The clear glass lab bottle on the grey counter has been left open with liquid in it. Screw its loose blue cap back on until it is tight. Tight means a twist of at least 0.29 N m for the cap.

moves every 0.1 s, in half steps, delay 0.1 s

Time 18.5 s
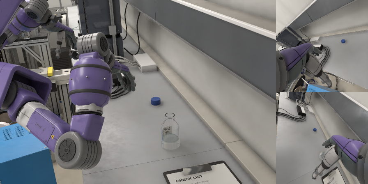C525 R475607480500600500554500584096t515488623i521606624m504606625r487607622e453616413 L421590557500600500446500416096t515512623i521394624m504394625r487393622e354570581

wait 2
Ri501500500r500489501
Ri502500500m501500500r500458494
Rm502500500r502436467
Rr503448447
Ri501500500r502477457
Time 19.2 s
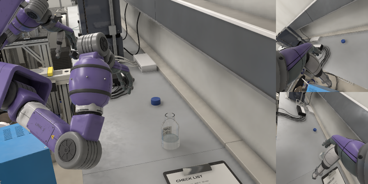C525 R475607480500600500554500584096t515488623i523605624m505606625r488564614e453616413 L421590557500600500446500416096t515512623i521394624m504394625r487393622e354570581

Rr501496478
Rr500499493
Ri500498501r500500495
R511514530503504503500t500506501i500492501m500494500r500501496
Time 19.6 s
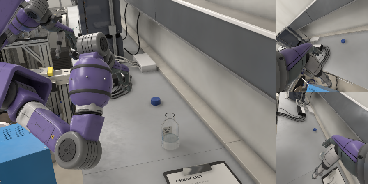C525 R475607480500600500554500584096t515488623i524605624m506606625r490539570e453616413 L421590557500600500446500416096t515512623i521394624m504394625r487393622e354570581

R527534576507512505500t500511501m500489500
R541550608509516508500t500508501
R544554619510518510500t500506500i500497500
R545556623512518508500t500505501i500497500
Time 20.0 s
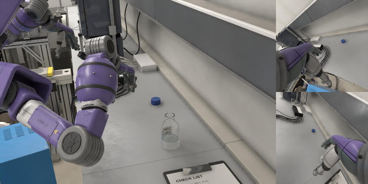C525 R479613493496600503560499580085t515497624i524597625m506597625r490540566e456612415 L421590557500600500446500416096t515512623i521394624m504394625r487393622e354570581

R544554621512518508500t500512501i500493501m500495500r500500498
R543554617512518508500t500503500i500499500m500499500r500499500
R543556617512518508500t500497500r500500501
R544556619513518507500t500493499r500500501
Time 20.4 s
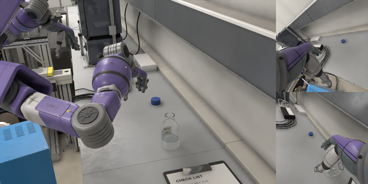C525 R489624518490599511569499572072t515506625i524592626m506593625r490540565e464601425 L421590557500600500446500416096t515512623i521394624m504394625r487393622e354570581

R545554620513518507500e539448590
R544554619512520508500e534458601
R544556621512520508500
R545554623513518507500
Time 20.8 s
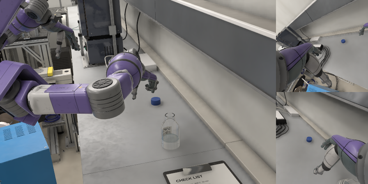C525 R498636542485597519578499562080t515499624i524594626m506594625r490540566e472590443 L421590557500600500446500416096t515512623i521394624m504394625r487393622e354570581

R544556621512518508500
R542554620511518507500
R540554614511516507500
R539550610508512504500
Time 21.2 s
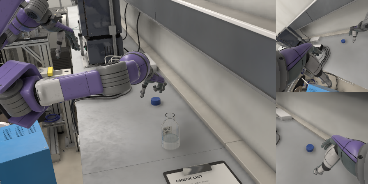C525 R507647567482594528585501552081t515499624i524594626m506594625r490540566e475587469 L421590557500600500446500416096t515512623i521394624m504394625r487393622e354570581

R537542601506508501500
R525528572
R511514532
hold
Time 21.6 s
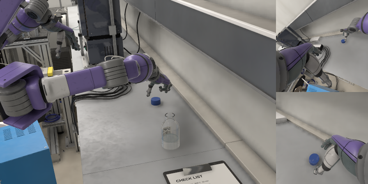C525 R514655586481593532588501547081t515499624i524594626m506594625r490540566e471593492 L421590557500600500446500416096t515512623i521394624m504394625r487393622e354570581

hold
R500504503t500502500m500499500
R495526509t500506500i500496500m500495500
R490550513
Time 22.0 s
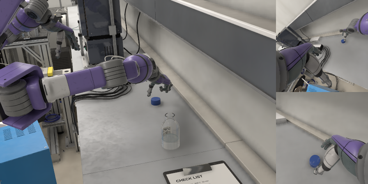C525 R514656588482593533588500547079t515500624i524594626m506594625r490540566e470595494 L421590557500600500446500416096t515512623i521394624m504394625r487393622e354570581

R488554514i500496500
R491546515t500505500i500499500
R494536512t500501500i500498500
R495526509
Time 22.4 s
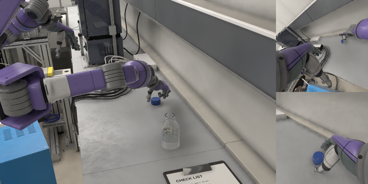C525 R512666590482593533588500547070t515505624i523590626m506589625r490540566e469599498 L421590557500600500446500416096t515512623i521394624m504394625r487393622e354570581

R497514505
hold
hold
hold
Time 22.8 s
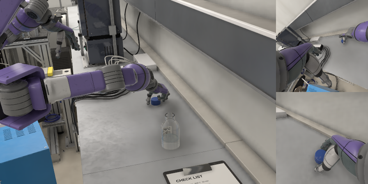C525 R512669592482593533588500547069t515505624i523589626m506589625r490540566e468601500 L421590557500600500446500416096t515512623i521394624m504394625r487393622e354570581

Rt500506500i500495500m501494500
Rt500512500i500489500m501489500 Le494492499
Rt500513500i500489500m500488500
Rt500511500i500489500m500488500
Rt500501500i500497500m500496500
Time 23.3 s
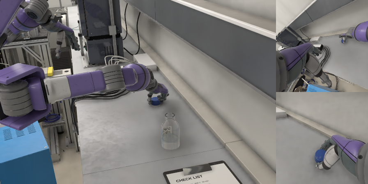C525 R512669592482593533588500547047t515517624i523578626m506578625r490540566e468601500 L421590557500600500446500416096t515512623i521394624m504394625r487393622e353569581

Rt500508499i500495499m500496499r500500499
Rt502525494i499489497m499490496r500500497
Rt504539487i498481496m499483494
Rt504539486i498481495m499482493r500500497 Le496492498
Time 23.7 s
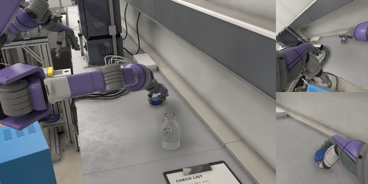C525 R512669592482593533588500547039t515520624i524574625m506575625r490540564e468601499 L421590557500600500446500416096t515512623i521394624m504394625r487393622e353569581

Rt504540485i498478495m500479493r500500497
Ri498478494 Le490486498
Rt503539485r500500497
Rt503537487i498480495m500481494r500501497 Le490482498
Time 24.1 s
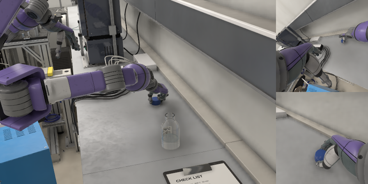C525 R512669592482593533588500547038t516521624i524573625m506574625r490540561e468601499 L421590557500600500446500416096t515512623i521394624m504394625r487393622e352567581

Rt502534489i498482496m500483495
R502484496500498500500t502531490i498484496m499484495r500501497 Le489482496
R502466486t502528492i498486497m499485496r500501498
R506432469500494500500t502525493i498487497m499486496 Le489482496
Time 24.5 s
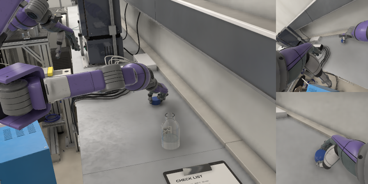C525 R512666591482593532588500548038t515520624i524573625m506575625r490542557e469599497 L421590557500600500446500416096t515512623i521394624m504394625r487393622e350564580

R509418447500488500500t502524494m500487497r500501499
R511416427500484500500t502523494i498488498m500488497r500501499 Le488482494
R510422420500482500500
R511418422501482502500t502524493 L519518492492502491500e486488498
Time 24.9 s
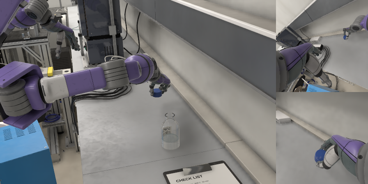C525 R513652580480593531584500555039t515520624i524574625m506575625r490543556e473592486 L421590557500600500446500416096t515512623i521394624m504394625r487393622e348561579

R511414424501482502500t502526493i498486497m500486496 L551550480479506471500e486506511
R512422419498480501500t502528492i498485496m500485495 L573582472466508458500e495546529
R512430416498480501500t502529491i498484496 L583596466462508453500e508584539
R514444412498476501500t502530491m500484495 L588598466461508452500
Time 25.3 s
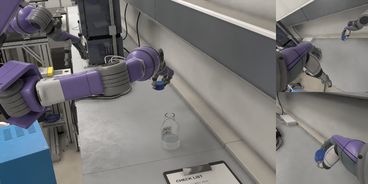C525 R515635563476593529576499565039t515520624i524573625m506574625r490543556e475588468 L432601552520597483443498418096t515512623i521394624m504394625r487393622e346564582

R514468409498470501500t503531490 L588600463462510453500
R513480410498468501500 L587596461464510452500
R514492409498468501500 L587598461463508450500
R516496408500468503500 L588600463460508450500
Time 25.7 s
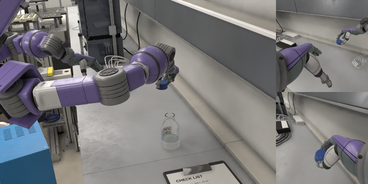C525 R518628542471593522560500580038t515520624i524573625m506574625r490543556e474590452 L453623542549574455436496423096t515512623i521394624m504394625r487393622e352595588

R514498409500468503500t502530491m500485495 L587596461461508452500e517662476
R515498406500468500500t502529492i498485497 L580594456467508455500e522656457
R514498409500468500500 L568578453477506468500
R514500409498468501500t502527493i498486497m500486496 L558572451481504477500
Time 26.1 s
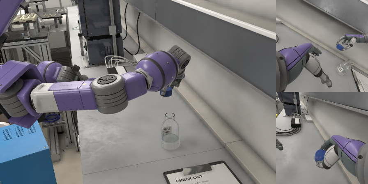C525 R520628525467593516543500590039t515520624i524573625m506574625r490543556e473591447 L469638535563548439431498428096t515512623i521394624m504394625r487393622e355618584

R513496410498468501500t501526493i499487497m500487496 L556564448485502478500
R509498428498474501500t501525493 L542552456487500484500
R504500463m500488496 L520526477494500492500
Rt502526493m500487496 L505506496
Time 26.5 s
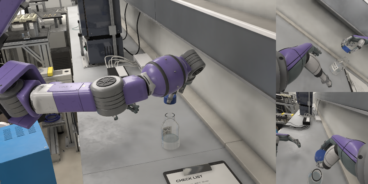C525 R522627509464593509524500597039t515520624i524573625m506574625r490543556e473592445 L478649525566534433429499429096t515512623i521394624m504394625r487393622e361637570

Rt501519496i498491498m500490497
R501500502
L502500499
Rt501521495i499490498
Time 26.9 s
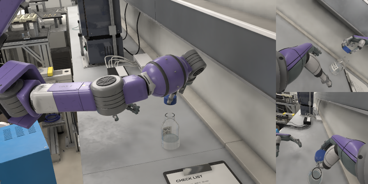C525 R522627509464593509524500597039t515519624i523573625m507574625r490543556e473592446 L479649525566534433429500429096t515512623i521394624m504394625r487393622e361638569

R499502486501500504500t502523494m500489497
R500508459503500513500t502525494i499489498
R502516442504500517500t502526493i498488497m500488496
R503522449504500515500
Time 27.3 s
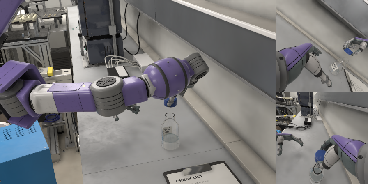C525 R522628504458590510524501597039t515520624i524573625m507574625r490543556e473592445 L479649525567534433429500429096t515512623i521394624m504394625r487393622e361639569

R504524466504500517500
R507528484505500522500
R507526497505498519500t503529492i499486497m499486496 L500500500
R504520502t503532490i499485496m499485495
